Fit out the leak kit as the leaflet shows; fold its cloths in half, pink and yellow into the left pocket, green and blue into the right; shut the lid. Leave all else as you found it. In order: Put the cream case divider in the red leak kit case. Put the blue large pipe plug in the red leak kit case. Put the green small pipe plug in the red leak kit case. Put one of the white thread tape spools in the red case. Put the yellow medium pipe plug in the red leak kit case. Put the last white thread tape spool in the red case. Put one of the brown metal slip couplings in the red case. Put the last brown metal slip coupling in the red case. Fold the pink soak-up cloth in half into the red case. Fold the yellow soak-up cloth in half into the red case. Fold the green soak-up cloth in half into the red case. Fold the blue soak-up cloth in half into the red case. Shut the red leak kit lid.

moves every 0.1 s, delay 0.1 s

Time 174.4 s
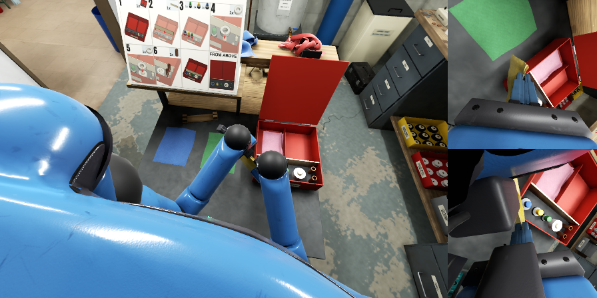C560 R539665317512594532577471556003e551652234 L523664340520592534575464555003e464653272 E526560

R511498507499510506500 L518498513501510501500
R514498510499513508500 L523498517501513502500
R514498512499514508500 L525499519501514502500
R512499514498514508500 L524499520501514502500
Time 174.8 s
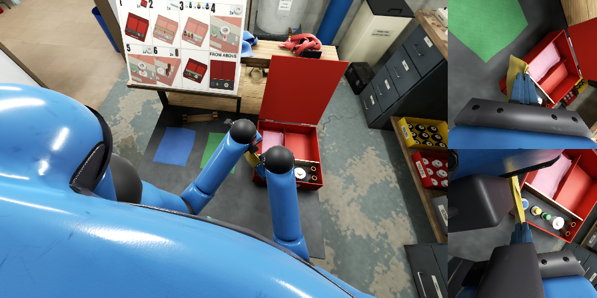C560 R543664320509595530586478546003e551652237 L530664345522592532583465544003e469652278 E526560

R509499516498514509500 L522499520501514502500
R508499516498514509500 L520498520501514502500
R508499515499514509500 L520497520501514503500
R506499517499514509500 L519498521501513504500
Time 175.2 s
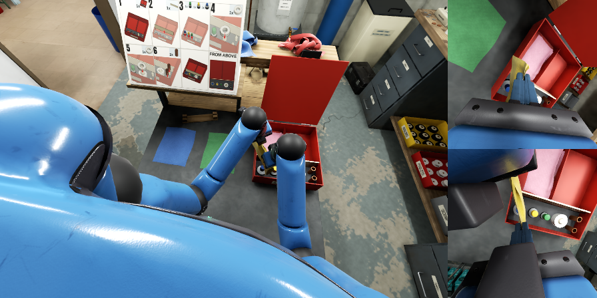C560 R547664327502597526596491527003e553650245 L540664354526593528591467525003e477649287 E526560

R505499520499514509500 L519498521501513504500
R503499524500514510500 L517498525501513504500
R501499528500513510500 L515499529501513504500
R500500530500511508500 L512500530501512503500
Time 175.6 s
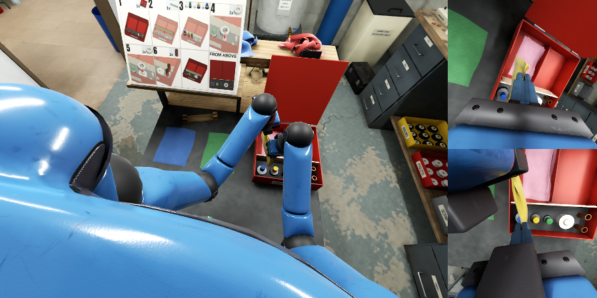C560 R549663336493597525600506505003e554647252 L548663364525594523596473506003e486643297 E526560

R500502530499510507500 L509501529500510502500
R499503528499508506500 L506501527500508502500
R499503525499505505500 L504501524500506502500
R499502522500504503500 L503501522500505501500
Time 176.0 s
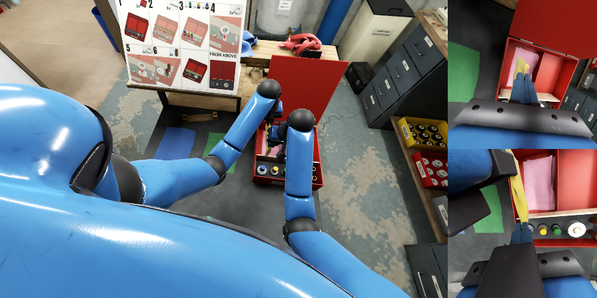C561 R549664349486596525598517490003e556643262 L552664377524595519597478490003e491636308 E526560

R498501519500503503500 L502501518500504500500
R498500511500502502500 L501501510
hold
hold
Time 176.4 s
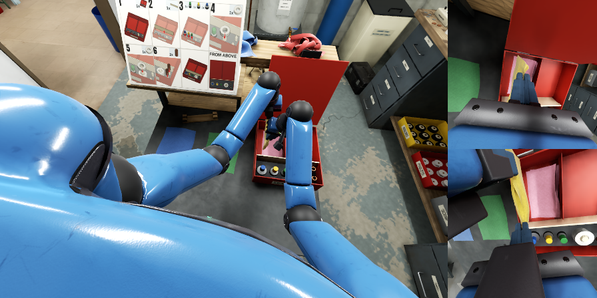C561 R549665357483595525597521485003e557639268 L553664384524595517596478485003e493632313 E526560

hold
hold
hold
hold
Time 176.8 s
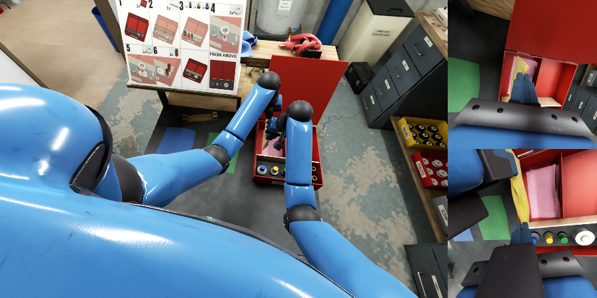C560 R549665357483595525597521485003e557639268 L553664385524595518596478485003e493632314 E526560

hold
hold
R495506500 L495506500
R489513502 L490514501
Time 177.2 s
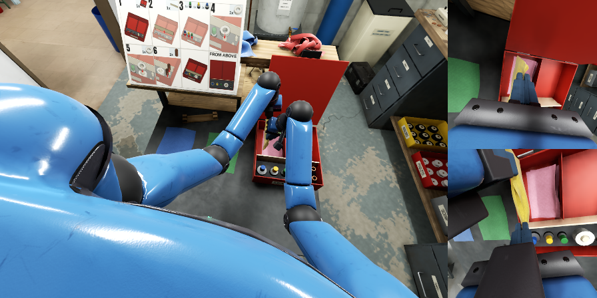C561 R549665357483595525597521485003e557639268 L553664384524595518596478485003e493632313 E526560

R488516502 L489518502
R491517501 L491518502501500500500
R495519500 L494518501
R498519500 L497518500501500501500
